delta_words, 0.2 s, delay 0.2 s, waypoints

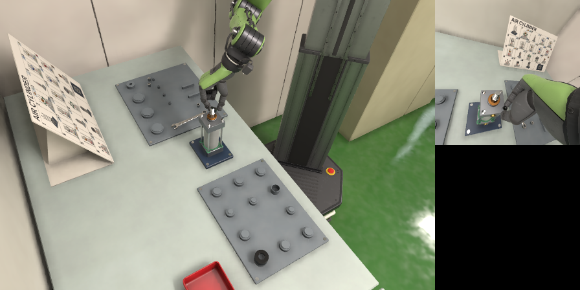R 15 722 747, 12 98 -15, -99 13 4, 2, tips 15 35 124, 15 60 126, 7 44 74, -10 40 66. Base. Camera 881, 2 77 64, 100 -3 0

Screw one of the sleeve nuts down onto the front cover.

R down 2 near 2 tipaway 0 close 2t501513496i502487496m499500496r500500496 B500500500
